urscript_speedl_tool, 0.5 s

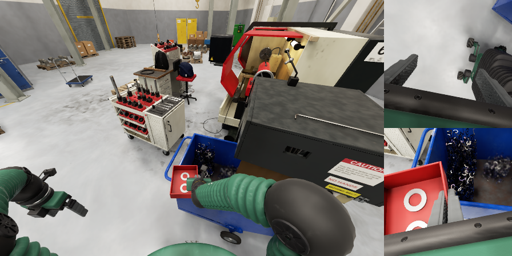R 31 661 360, -1 74 67, 100 1 1, 4. L -496 597 173, 0 100 0, 100 0 0, 110. Base. Head 0 40. Camera 892, 0 65 76, 100 0 0

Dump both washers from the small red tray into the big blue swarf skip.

speedl(in_tool([0.000, 0.000, 0.000, 0.00, 0.00, 0.00]), a=5) # right
rq_move(255) # right
speedl(in_tool([0.000, 0.000, 0.000, 0.00, 0.00, 0.00]), a=5) # left
rq_move(0) # left
set_base([0.120, 0.047, -0.071])
set_head([0.00, 0.00])
